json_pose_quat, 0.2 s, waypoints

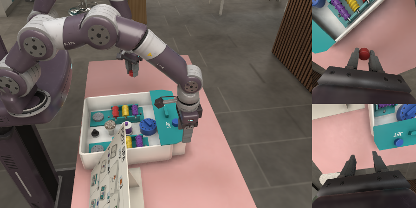R 552 -273 1000, 0 1 -100, -2 100 1, 50. L 400 189 949, 0 0 -100, -69 73 0, 31. Base. Camera 380 -839 1637, 10 75 -66, 99 -13 0
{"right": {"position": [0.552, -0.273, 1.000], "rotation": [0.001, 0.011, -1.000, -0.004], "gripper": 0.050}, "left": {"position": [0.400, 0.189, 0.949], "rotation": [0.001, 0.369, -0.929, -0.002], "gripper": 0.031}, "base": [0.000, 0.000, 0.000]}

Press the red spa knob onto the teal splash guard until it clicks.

{"right": {"position": [0.551, -0.284, 1.002], "rotation": [0.001, 0.010, -1.000, -0.002]}, "left": {"position": [0.425, 0.164, 0.950], "rotation": [0.001, 0.311, -0.950, -0.002], "gripper": 0.000}}
